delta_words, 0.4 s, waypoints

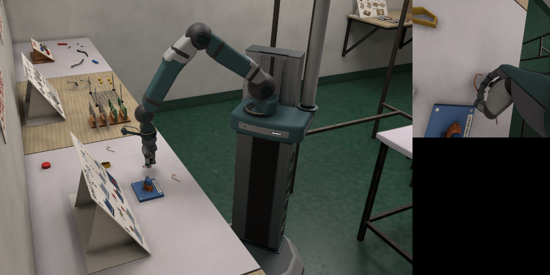R -215 882 1371, 5 82 -57, 13 56 82, 0, tips 18 39 106, 20 53 107, 7 45 63. Base. Camera 916, 1 47 88, 100 -2 0

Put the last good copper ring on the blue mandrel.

R down 10 near 2 tipaway 1 cw 8t501509495i501491495m500500500
